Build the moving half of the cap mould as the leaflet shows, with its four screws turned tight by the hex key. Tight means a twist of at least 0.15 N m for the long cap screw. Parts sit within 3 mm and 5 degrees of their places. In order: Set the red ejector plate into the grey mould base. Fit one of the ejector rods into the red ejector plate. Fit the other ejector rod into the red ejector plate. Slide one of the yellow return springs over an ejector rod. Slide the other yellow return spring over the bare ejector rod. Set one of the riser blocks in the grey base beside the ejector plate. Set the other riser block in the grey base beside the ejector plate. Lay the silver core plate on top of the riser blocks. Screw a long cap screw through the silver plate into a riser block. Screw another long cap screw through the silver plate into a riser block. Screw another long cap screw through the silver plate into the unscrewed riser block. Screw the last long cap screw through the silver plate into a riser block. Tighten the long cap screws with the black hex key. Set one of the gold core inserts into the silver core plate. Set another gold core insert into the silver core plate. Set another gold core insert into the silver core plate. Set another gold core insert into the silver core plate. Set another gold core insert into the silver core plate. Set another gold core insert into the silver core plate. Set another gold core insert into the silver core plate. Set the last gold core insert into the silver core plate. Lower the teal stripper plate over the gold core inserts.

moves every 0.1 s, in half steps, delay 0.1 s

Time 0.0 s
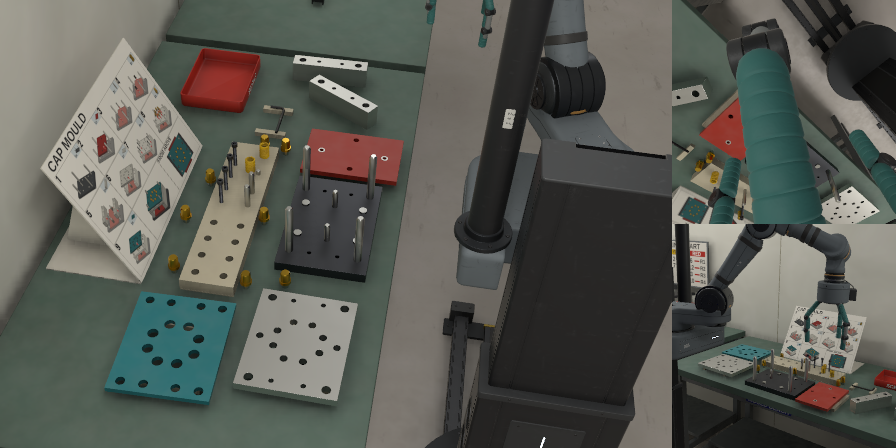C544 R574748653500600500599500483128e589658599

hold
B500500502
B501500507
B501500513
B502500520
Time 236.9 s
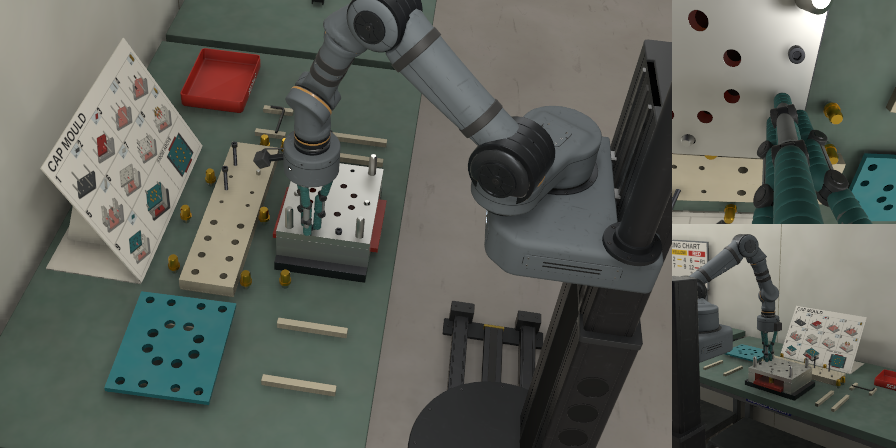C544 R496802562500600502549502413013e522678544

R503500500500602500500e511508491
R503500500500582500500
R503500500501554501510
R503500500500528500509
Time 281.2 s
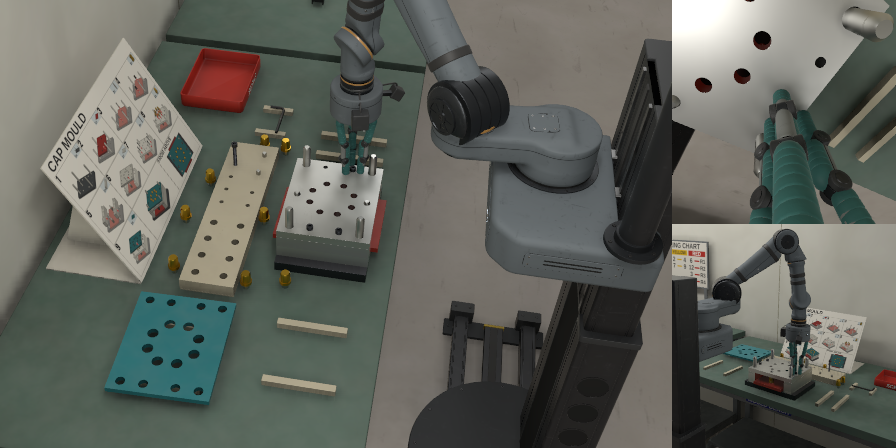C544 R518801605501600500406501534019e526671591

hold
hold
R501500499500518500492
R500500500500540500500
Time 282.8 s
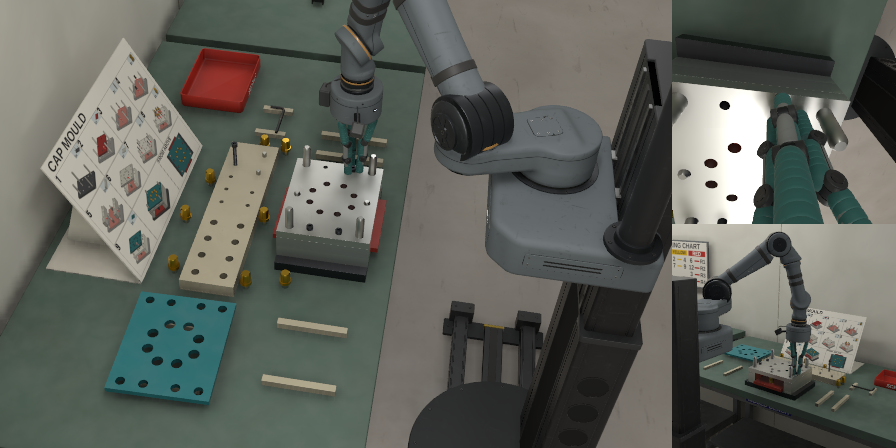C544 R518801605501600500586499551012e529674584

R499498501503608500500
R499498501503606500500
R499498501503608500500
R500498500501606501500
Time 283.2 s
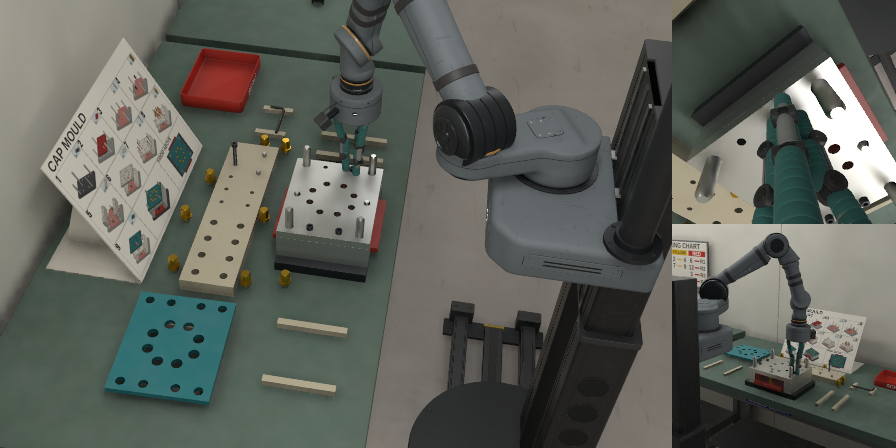C544 R518801605502600500596498473012e530675582

R500498500501606501500e508506488
R499498501503608500500
R500498500503608500500
R499498501503606500500
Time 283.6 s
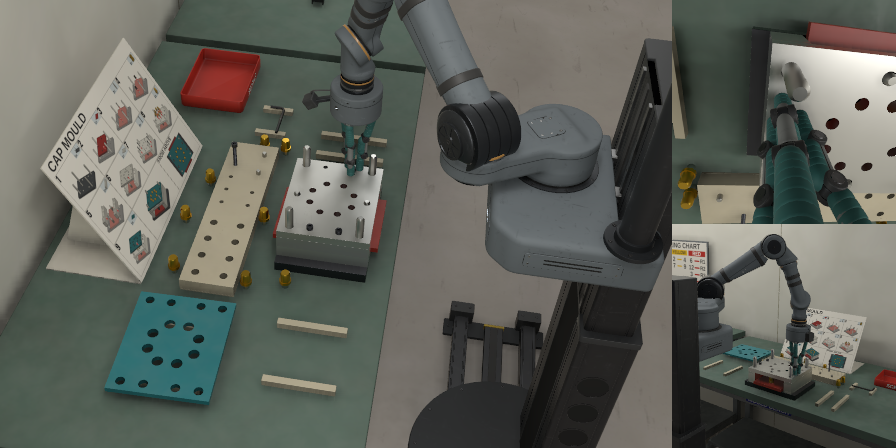C544 R518801605501600500548500412012e531677580

R499498501501608499500
R500498500501608499500
R500498500503606500500
R500498500503602500500
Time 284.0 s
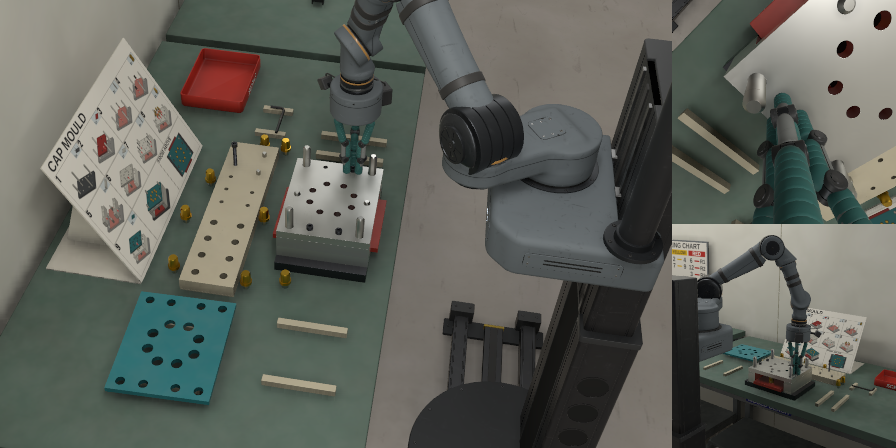C544 R518801605501600500469500405012e531677578

R500498500501580501500
R500498500500550500506
R499498501500510500500
R500500500500470500500
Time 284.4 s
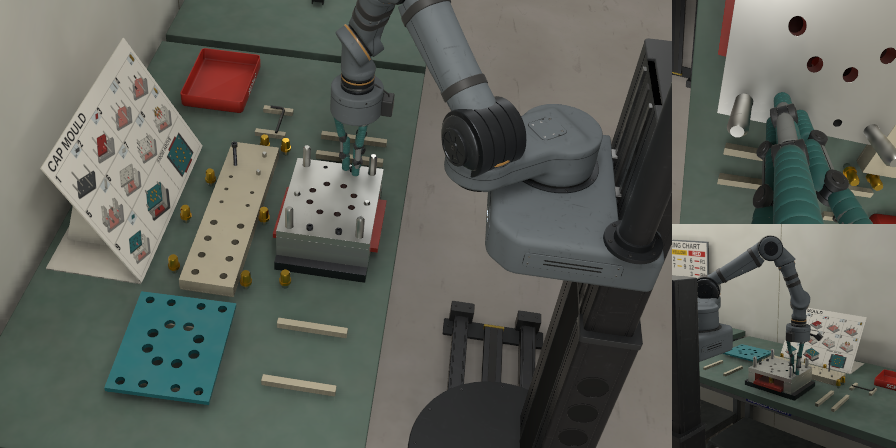C544 R518801605501600500436500423019e532678578

R501502499500432500500
R500500500499406499500
R500500500499394499500
R500500500497392500500e499498504
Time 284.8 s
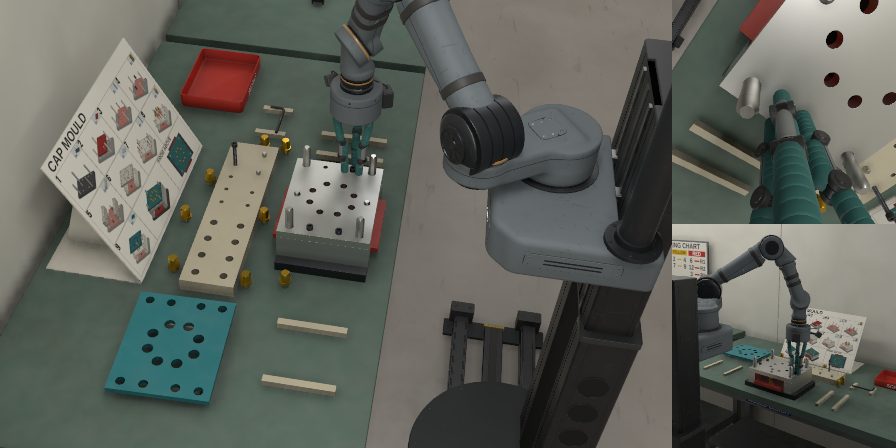C544 R518801605502600500493500400019e531677579

R499500499499392501500
R500500500499392501500
R500500500497394500500
R500500500497394500500
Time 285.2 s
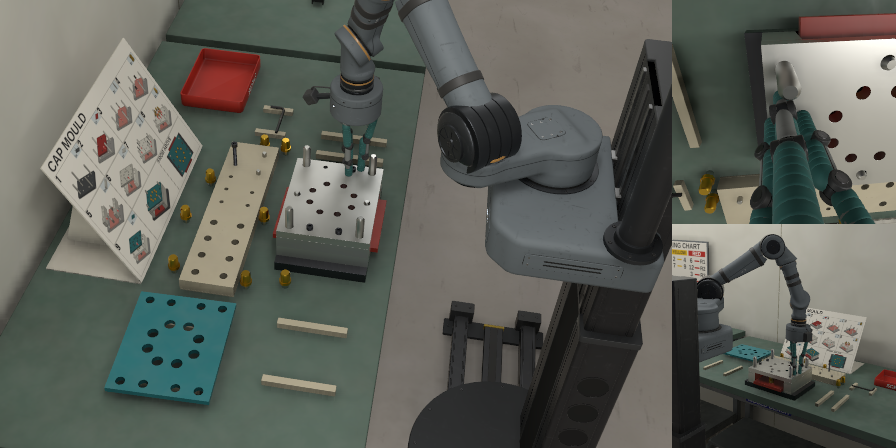C544 R518801605501600500567499426019e530676580

R500500500499392501500
R500500500499392501500
R500500500497392500500
R501500501499392499500
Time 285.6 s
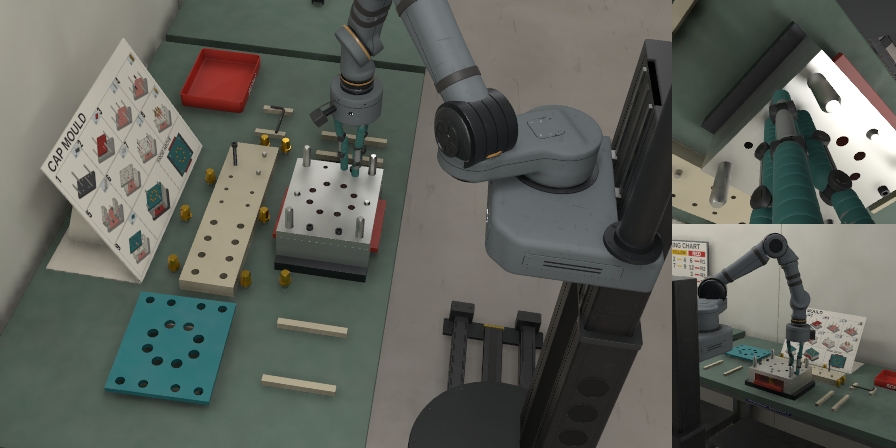C544 R518801605501600500600499497019e530675582

R500500500499392501500
R500500500499392501500
R500500500497392500500
R500500500499394499500
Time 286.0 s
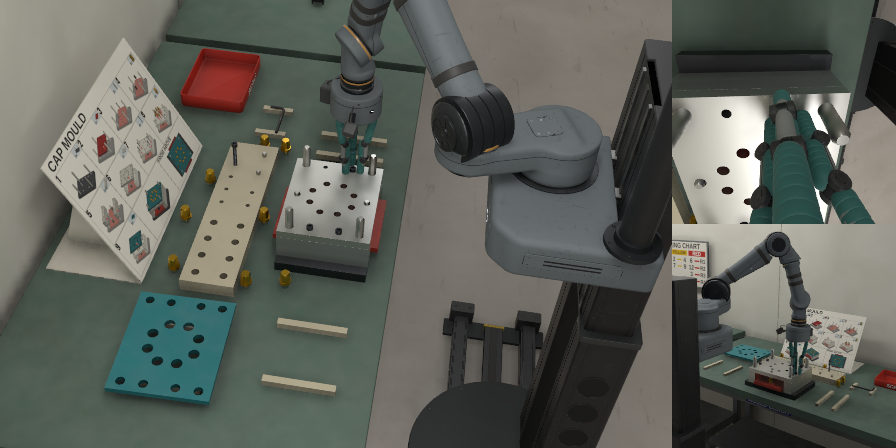C544 R518801605501600500571499570019e529674584

R500500500499392501500e499500507
R501500499497392500500
R500500500497392500500
R499500501500392500500
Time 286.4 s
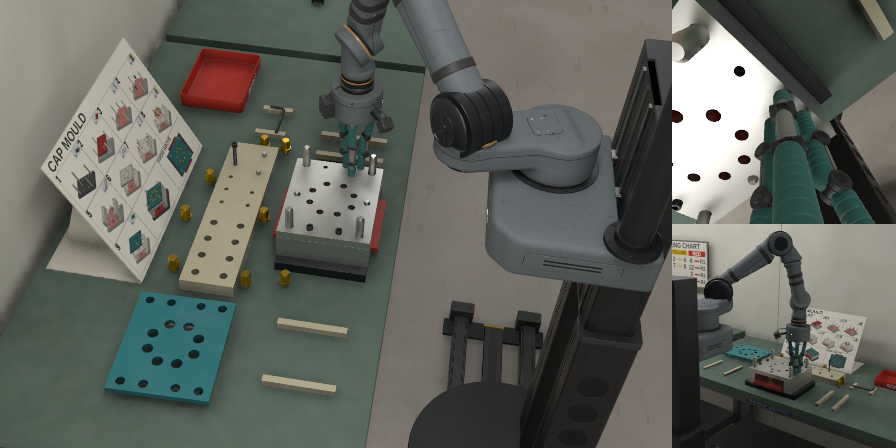C544 R518801605501600500499500600019e528673586

R499500501499392501500
R501500499497394500500
R501500499499392499500
R500500500500396500500
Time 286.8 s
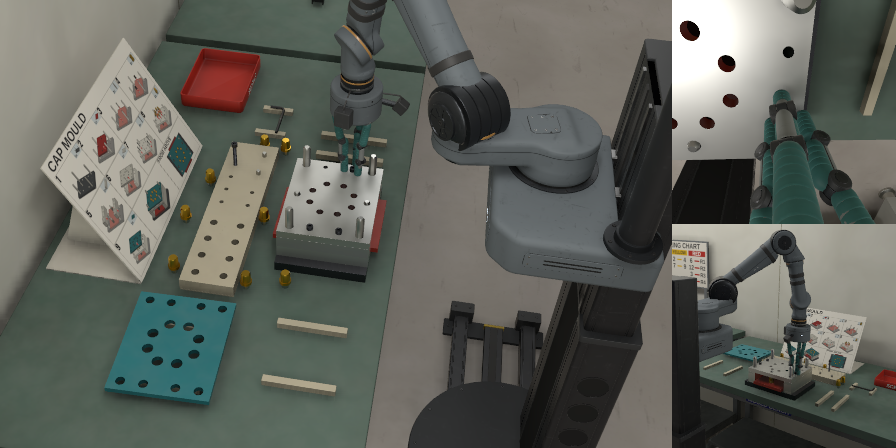C544 R518801605501600500427501568019e527672589

R500500500499420501500
R500500500497448500500
R501500501499472499500
R500500500
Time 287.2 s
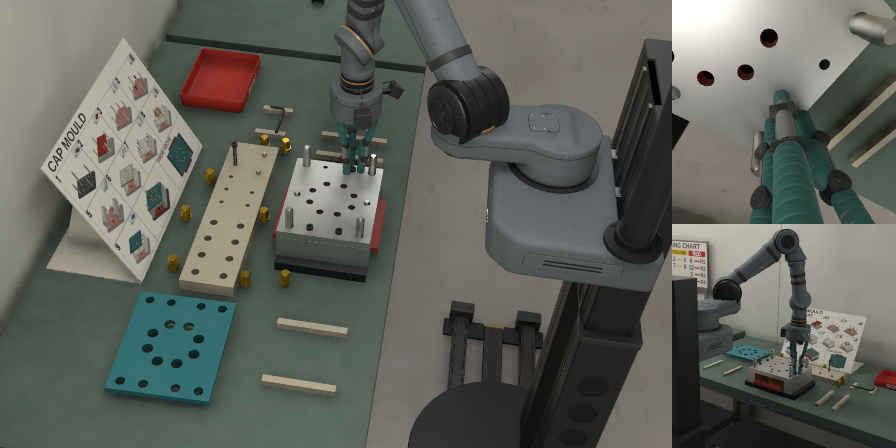C544 R518801605501600500405501530019e526671591

hold
hold
R500500500501520501493
R500500500501542501500
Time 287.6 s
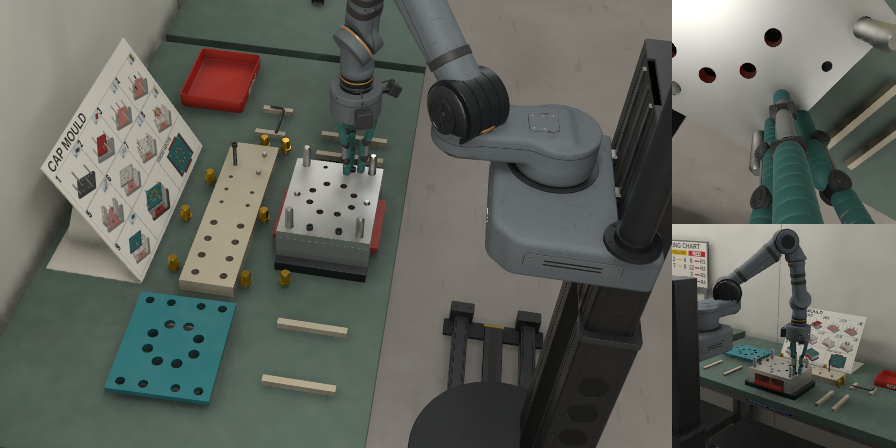C544 R518801605501600500405501531019e526671591

R500500500500570500500
R500500500500592500500
R499500501501606499500
R499500501501608499500e508506477
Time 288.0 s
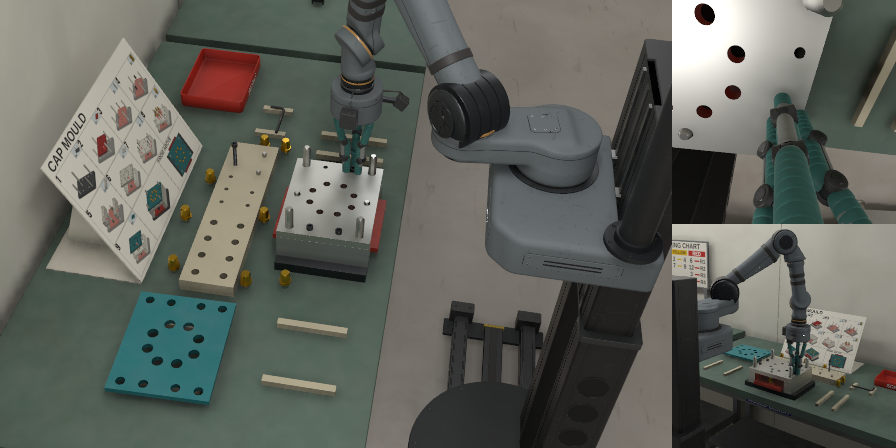C544 R518801605501600500445501584013e527672589

R499500501503608500500
R499500501503606500500
R499500501503608500500
R499500501503608500500
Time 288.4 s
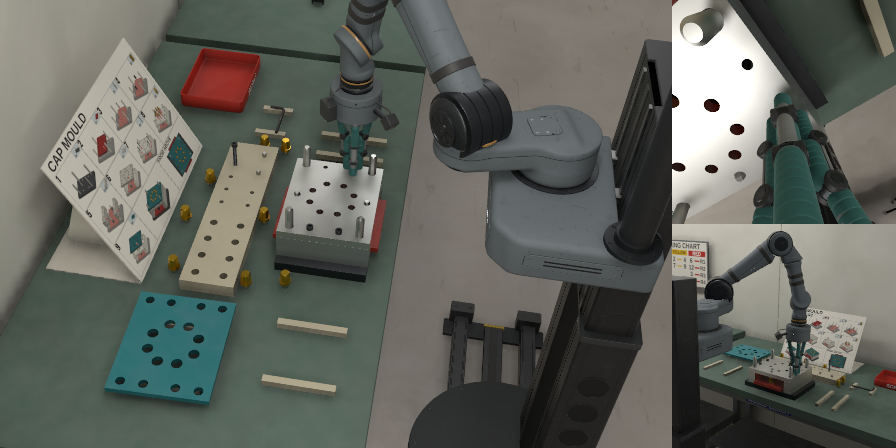C544 R518801605502600500523500597013e528674585

R499500501503608500500
R499500501501608501500
R499500501501606501500
R499500501503608500500
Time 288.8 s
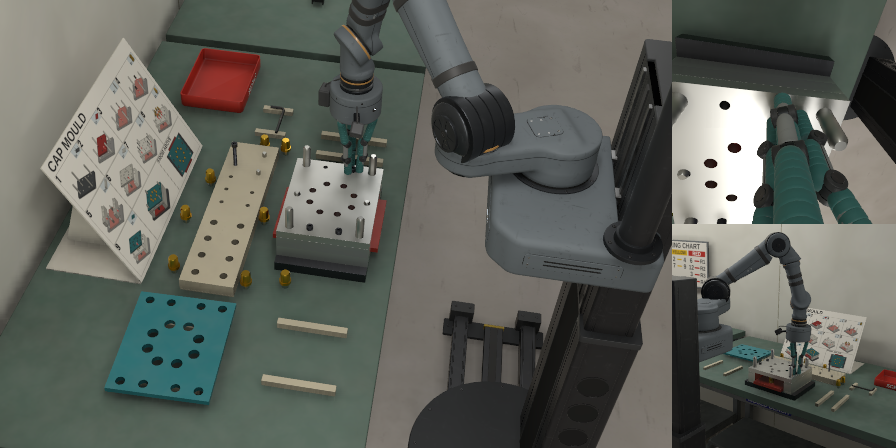C544 R518801605501600499586499551013e529675583

R499500501503608500500
R500500500503606500500
R500500500503608500500
R499500501503608500500
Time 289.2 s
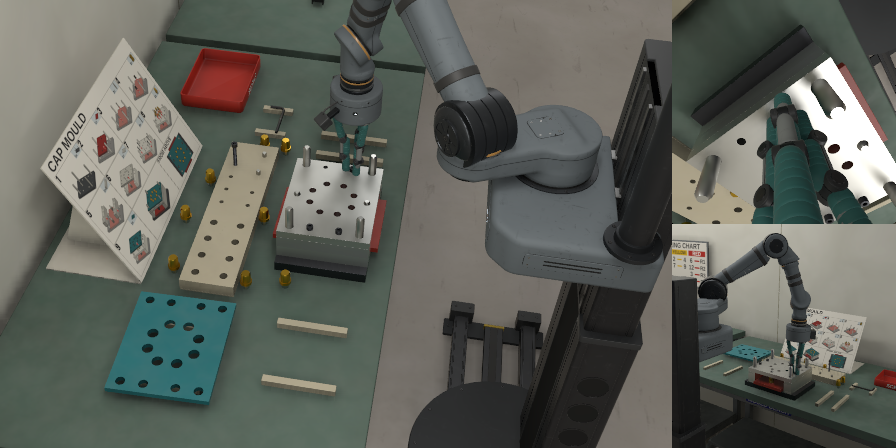C544 R518801605501600500596499473013e530676581

R499500501503608500500
R500500500503608500500
R500500500503606500500
R500500500501608501500
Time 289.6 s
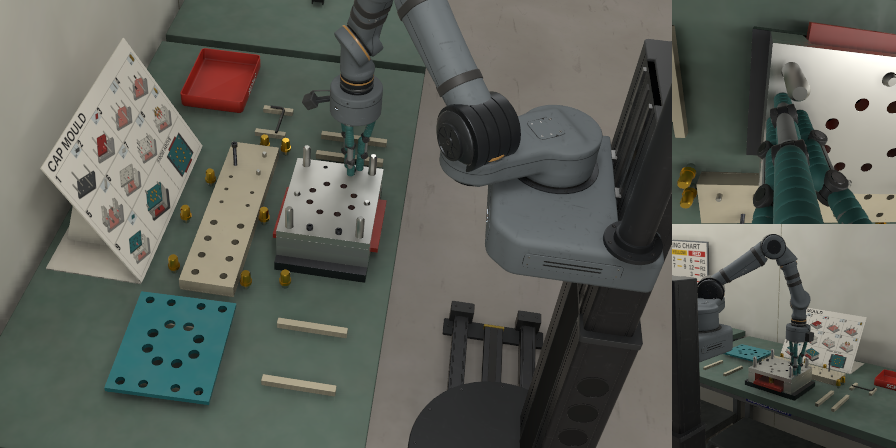C544 R518801605501600500548500412013e531677580

R499500501501608501500
R499500501501608499500
R499500501501608499500
R500500500503604500500
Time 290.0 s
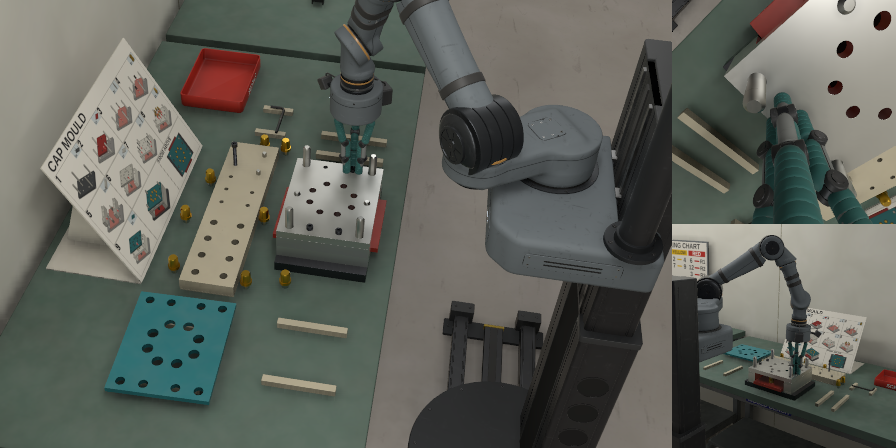C544 R518801605501600499470500405013e531678579

R500500500503580500500
R500500500503554500509
R499500501500528500500
hold
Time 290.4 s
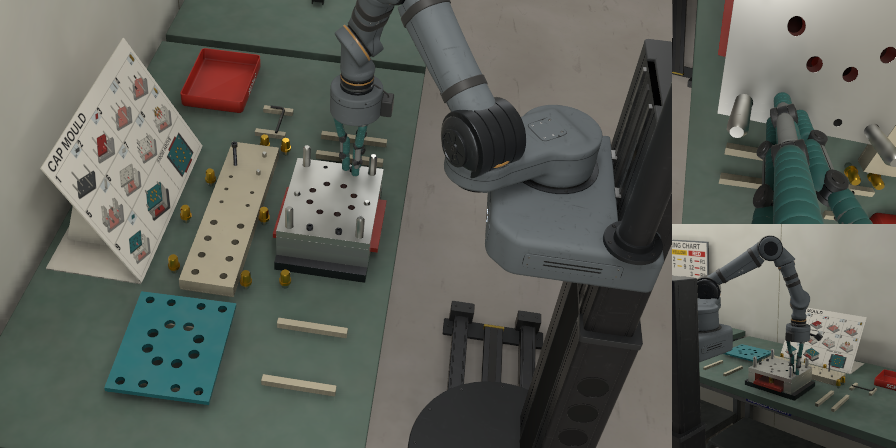C544 R518801605501600500432501427018e532678578

R500500500
hold
hold
R500486500
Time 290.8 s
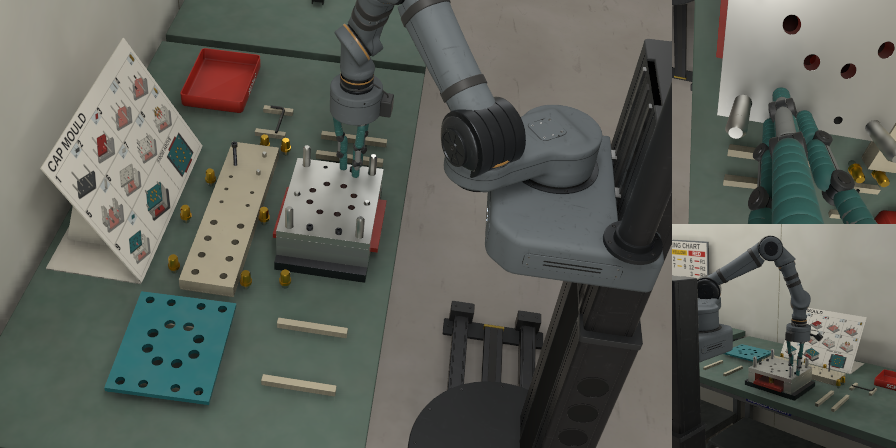C544 R518801605501600500432501427022e532678578

R500470500
R500442500
R497418500500496500500
R485406505500482500500
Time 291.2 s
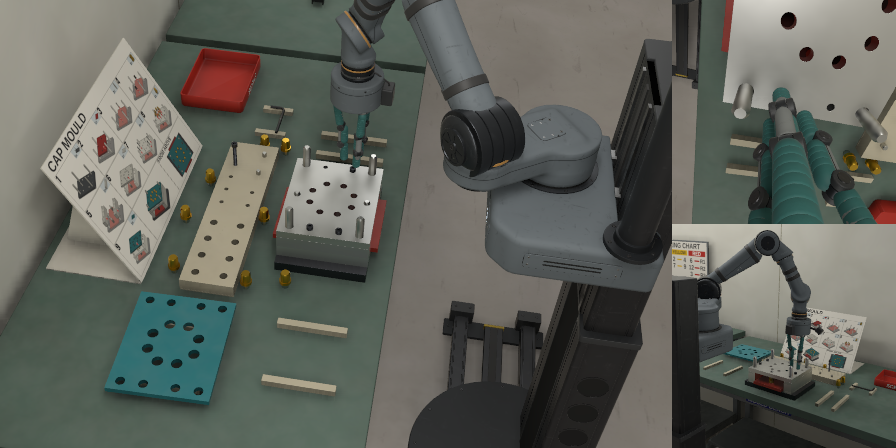C544 R517790605501600500432501426022e535670573

R471408508499466499505
R452434516499444499500
R438466519499428499500
R433492522497420500500
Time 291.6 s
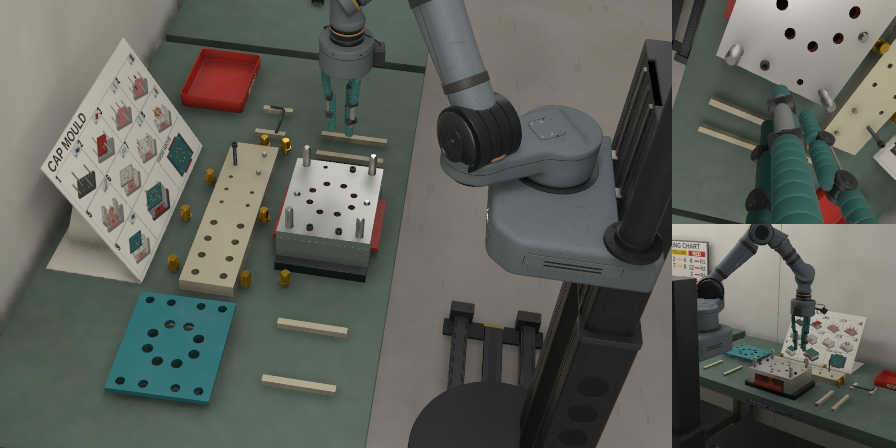C544 R508775608501600501465501406027e533665570

R433504522499420501500
R434510520499420501500
R431510520499418501500
R433508522500420503500
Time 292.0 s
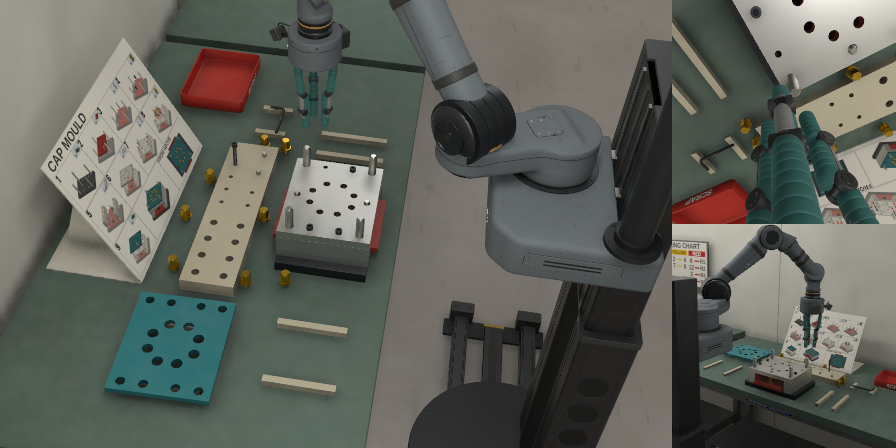C544 R496776612502600500517500401027e526668574

R433508522500422503500e465530519
R434508520500420503500
R434508520499420501500
R433508522499420501500
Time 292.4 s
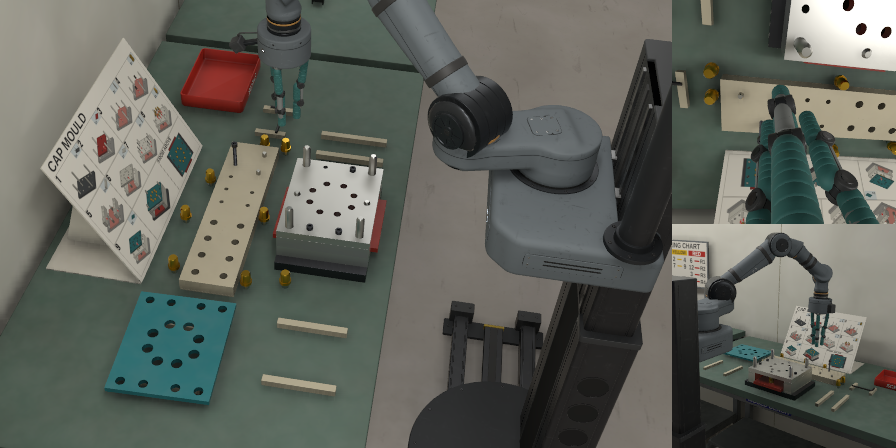C544 R480778617502600501575499434027e515676581

R434508523500420503500
R436508522499420504500
R435510519497422503500
R437522520499426501500
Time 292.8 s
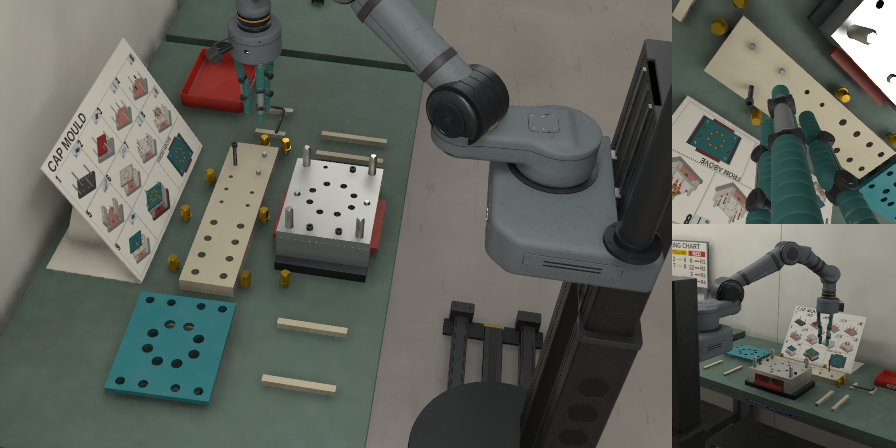C544 R466780622501600500599499488027e508685588

R443538520500432503500
R458556513500450503500
R476566508500472503500
R489556503500488503500
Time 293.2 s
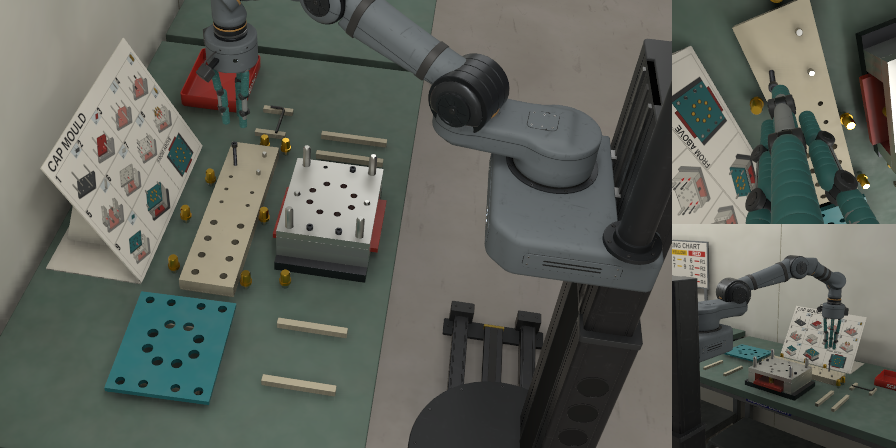C544 R457791625502600500597498525027e502699593

R494538503500496503500
R499518501
hold
hold
